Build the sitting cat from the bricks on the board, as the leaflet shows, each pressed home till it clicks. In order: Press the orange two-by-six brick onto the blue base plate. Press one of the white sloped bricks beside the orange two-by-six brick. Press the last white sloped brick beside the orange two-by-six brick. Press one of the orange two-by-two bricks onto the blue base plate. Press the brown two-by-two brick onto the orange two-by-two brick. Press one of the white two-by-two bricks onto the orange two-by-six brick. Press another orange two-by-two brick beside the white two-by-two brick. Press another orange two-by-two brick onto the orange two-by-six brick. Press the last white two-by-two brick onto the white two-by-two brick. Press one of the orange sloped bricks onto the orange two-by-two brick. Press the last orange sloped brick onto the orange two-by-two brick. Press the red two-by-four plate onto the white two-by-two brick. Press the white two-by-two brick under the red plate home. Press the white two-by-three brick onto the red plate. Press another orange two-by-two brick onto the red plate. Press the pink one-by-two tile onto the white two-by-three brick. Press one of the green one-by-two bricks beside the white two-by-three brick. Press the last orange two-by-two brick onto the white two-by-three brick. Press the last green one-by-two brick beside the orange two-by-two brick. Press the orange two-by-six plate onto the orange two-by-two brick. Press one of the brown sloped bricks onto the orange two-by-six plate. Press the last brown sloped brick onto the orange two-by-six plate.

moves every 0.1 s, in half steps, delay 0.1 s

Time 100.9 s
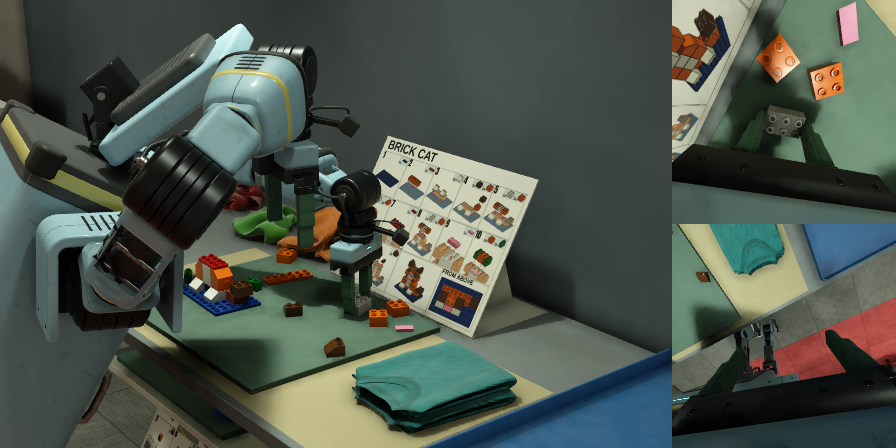C518 R479620608500600500538500407110e453584538 L504696728500600500448500415047e436635765

L471428508500510500500
L447424514500514500500
L424436522500516502500
L410452527500518502500e434472557
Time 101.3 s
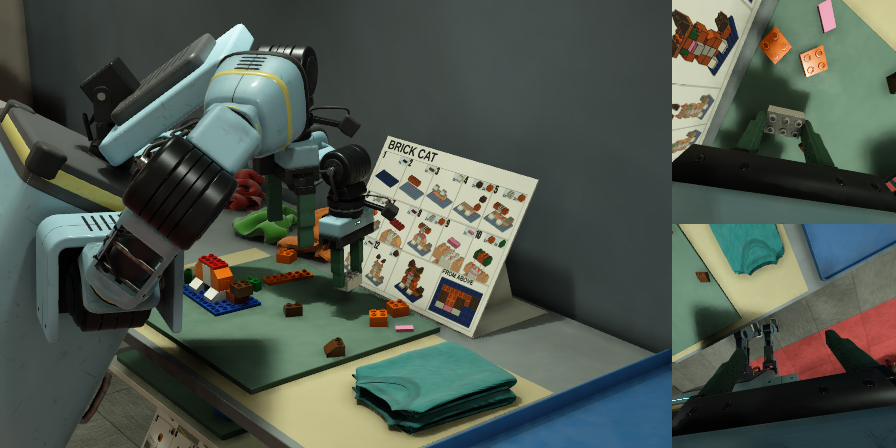C518 R479620608500600500538500407110e453584538 L498682729500600500442501418047e432628770

L401470531500520502500e423482559
L397480533500520502500e418494556
L395488532500520502500e412496552
L393496534500520502500
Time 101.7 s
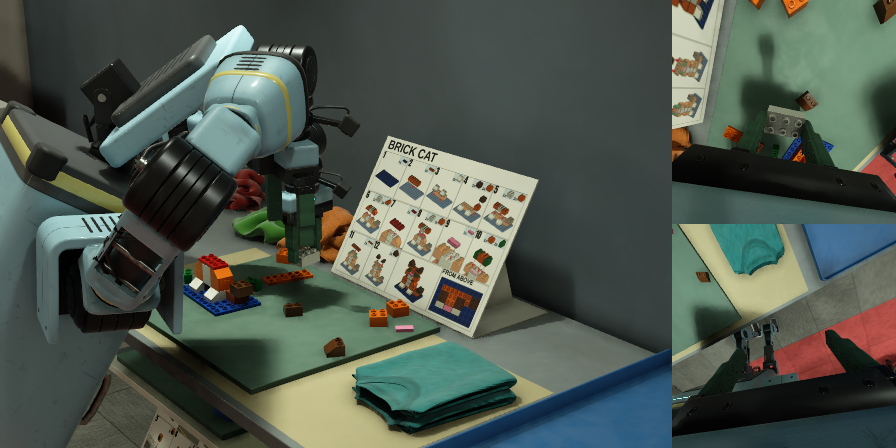C518 R479620608500600500538500407110e453584538 L477674736501600501431501427047e415624783

L393498534500520502500
L393498534500520502500
L391502532500516502500
L395502530500514502500
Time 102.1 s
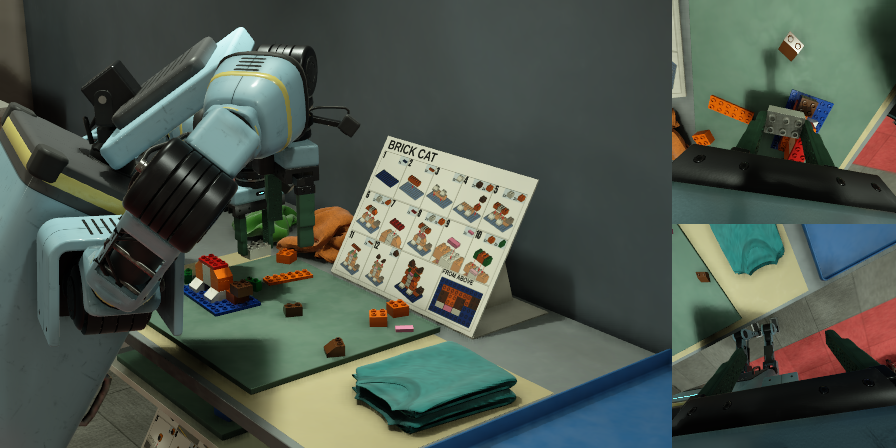C518 R479620608500600500538500407110e453585538 L454673743501600501421501439047e394626792

L414504524500512502500
L439506516
L467512508500502502500
L490514503
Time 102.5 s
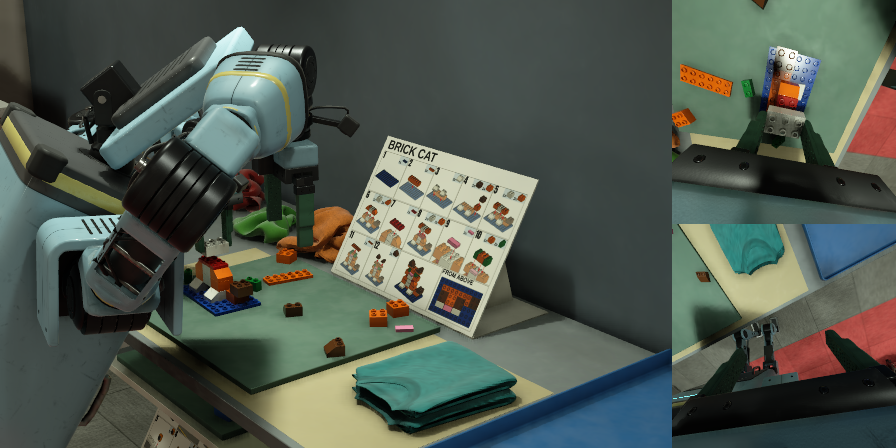C518 R479620608500600500538500407110e453585538 L435674749500600501416501445047e373630795

L498510500
hold
hold
hold
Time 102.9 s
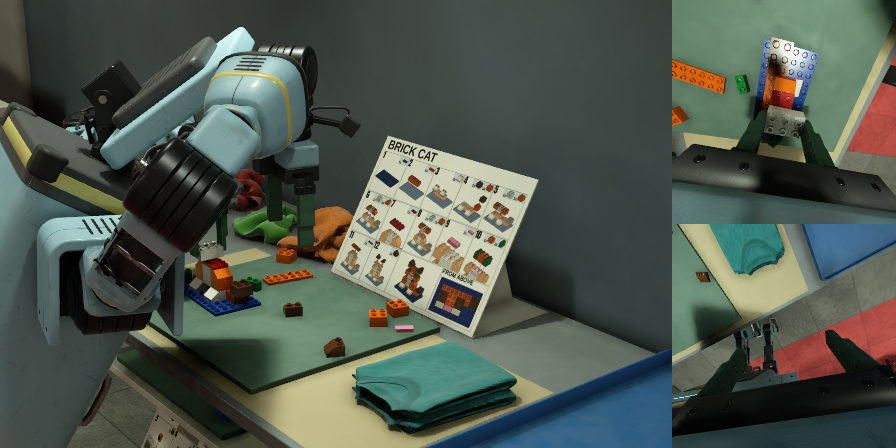C518 R479620608500600500538500407110e453585538 L434676749500600501416500446047e373630795

L502504498
L504506498
L502508498
L500510498
